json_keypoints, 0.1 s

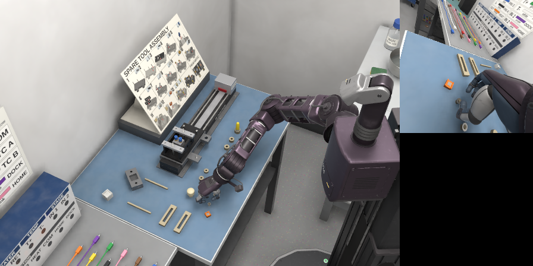R 472 -128 875, 0 0 -100, 97 26 0, 10, tips 14 23 91, 14 55 92, 6 36 62, -8 33 56, -18 32 50. Base. Camera 513 865 2391, -1 -66 -75, -100 4 -2
{"arm": {"points": [471.7, -128.3, 995.0, 457.1, -132.4, 875.0, 486.4, -124.6, 875.0], "thumb": [14.3, 23.0, 90.7], "index": [14.4, 55.5, 91.6], "middle": [5.6, 36.3, 61.9], "ring": [-8.5, 33.3, 55.9], "little": [-18.1, 32.3, 49.9]}, "base": [0.0, 0.0, 0.000]}

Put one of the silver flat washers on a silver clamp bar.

{"arm": {"points": [471.7, -127.8, 982.6, 456.8, -132.0, 862.6, 486.6, -124.1, 862.6], "thumb": [14.6, 22.1, 91.6], "index": [14.3, 55.3, 91.6], "ring": [-8.5, 33.4, 56.0], "little": [-17.8, 32.2, 49.8]}, "base": [-0.1, 0.0, 0.000]}
